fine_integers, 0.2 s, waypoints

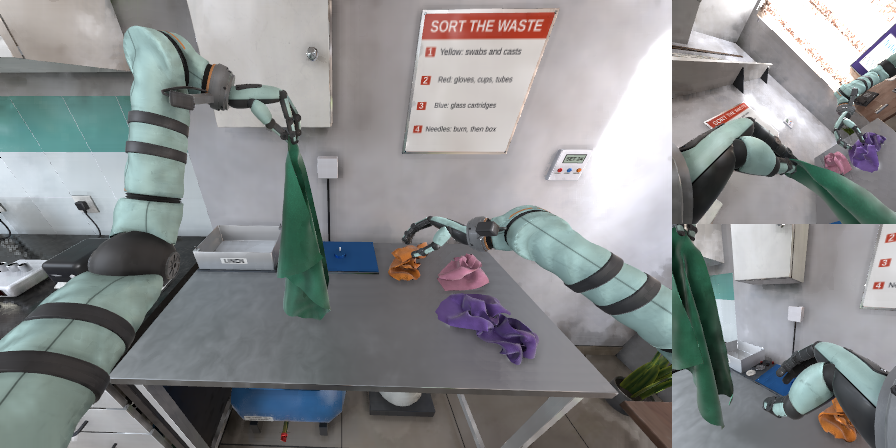R 518 -154 312, 0 73 -69, 96 19 20, 30, tips 12 18 105, 18 60 105, 4 60 106. L 540 93 530, 15 -46 -88, -28 83 -48, 0, tips 10 -36 105, 17 -39 104, 3 -43 106. Base. Head 2 27. Camera 110 1 598, 87 2 -50, 3 -100 0
51803,-15423,31213,-15089,-20114,-8659,2976,1235,1793,10479,1775,6046,10537,355,6011,10570,54005,9311,53043,-4727,29337,-7498,0,1004,-3568,10515,1740,-3872,10420,325,-4341,10645,0,0,0,262,4730

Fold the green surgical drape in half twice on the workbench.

51803,-15421,31215,-15087,-20111,-8663,2973,1247,1770,10481,1771,6014,10534,358,6016,10566,54002,9308,53053,-4718,29337,-7500,0,1499,-5674,9612,1556,-2719,9856,400,-3418,10145,-19,0,0,262,4730
